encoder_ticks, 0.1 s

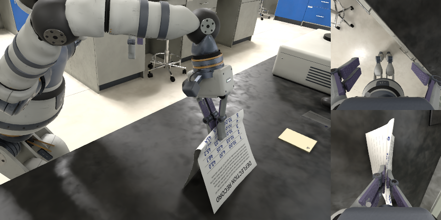R joints 169 20 21 66 -44 -72 -39, 562 -332 120, 26 -22 -94, 74 -59 34, 2. L joints 157 5 94 76 129 106 -102, 343 -24 186, 0 0 -100, 0 -100 0, 120. Torso joints 357. Camera 424 -810 471, 3 85 -53, 100 0 6
3974,2281,2286,2798,1544,1233,1609,2,3830,2111,3120,2916,3519,3250,887,120,357

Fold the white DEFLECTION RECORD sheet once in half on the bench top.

3981,2349,2425,2880,1309,1229,1749,4,3830,2111,3119,2916,3518,3250,887,120,357
